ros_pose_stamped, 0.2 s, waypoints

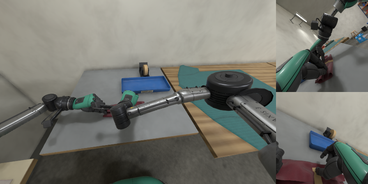R 515 -2 31, 40 0 -92, 87 -32 38, 17, tips 15 25 125, 16 70 126, 6 43 74, -10 40 66, -21 39 59. L 466 117 32, 0 -67 -74, 0 74 -67, 0, tips 15 -43 125, 24 -49 125, 6 -49 126, -10 -43 56, -22 -41 51. Base. Camera 176 -11 431, 71 -11 -69, -12 -99 3
right_pose: {position: {x: 0.5151, y: -0.0019, z: 0.0309}, orientation: {x: 0.796, y: 0.569, z: 0.166, w: 0.119}}
right_gripper: {position: 0.0170}
right_thumb: {thumb_x: 0.0149, thumb_y: 0.0246, thumb_z: 0.1249}
right_index: {index_x: 0.0155, index_y: 0.0698, index_z: 0.1256}
right_middle: {middle_x: 0.0063, middle_y: 0.0433, middle_z: 0.0740}
right_ring: {ring_x: -0.0098, ring_y: 0.0403, ring_z: 0.0661}
right_little: {little_x: -0.0210, little_y: 0.0387, little_z: 0.0594}
left_pose: {position: {x: 0.4664, y: 0.1166, z: 0.0316}, orientation: {x: 0.001, y: -0.932, z: 0.361, w: 0.001}}
left_gripper: {position: 0.0000}
left_thumb: {thumb_x: 0.0154, thumb_y: -0.0434, thumb_z: 0.1253}
left_index: {index_x: 0.0243, index_y: -0.0494, index_z: 0.1255}
left_middle: {middle_x: 0.0061, middle_y: -0.0485, middle_z: 0.1263}
left_ring: {ring_x: -0.0105, ring_y: -0.0426, ring_z: 0.0558}
left_little: {little_x: -0.0218, little_y: -0.0414, little_z: 0.0507}
base: {forward: 0.0000, left: 0.0000, turn_left: 0.000}

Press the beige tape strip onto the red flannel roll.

right_pose: {position: {x: 0.5152, y: -0.0020, z: 0.0277}, orientation: {x: 0.796, y: 0.569, z: 0.165, w: 0.120}}
right_gripper: {position: 0.0231}
right_thumb: {thumb_x: 0.0142, thumb_y: 0.0188, thumb_z: 0.1257}
right_index: {index_x: 0.0154, index_y: 0.0695, index_z: 0.1256}
right_middle: {middle_x: 0.0062, middle_y: 0.0432, middle_z: 0.0738}
right_ring: {ring_x: -0.0098, ring_y: 0.0404, ring_z: 0.0658}
right_little: {little_x: -0.0208, little_y: 0.0386, little_z: 0.0593}
left_pose: {position: {x: 0.4668, y: 0.1182, z: 0.0323}, orientation: {x: 0.002, y: -0.932, z: 0.361, w: 0.001}}
left_thumb: {thumb_x: 0.0154, thumb_y: -0.0409, thumb_z: 0.1238}
left_index: {index_x: 0.0243, index_y: -0.0549, index_z: 0.1255}
left_middle: {middle_x: 0.0062, middle_y: -0.0551, middle_z: 0.1248}
left_ring: {ring_x: -0.0104, ring_y: -0.0416, ring_z: 0.0614}
left_little: {little_x: -0.0209, little_y: -0.0394, little_z: 0.0543}
base: {forward: 0.0001, left: 0.0000, turn_left: 0.000}
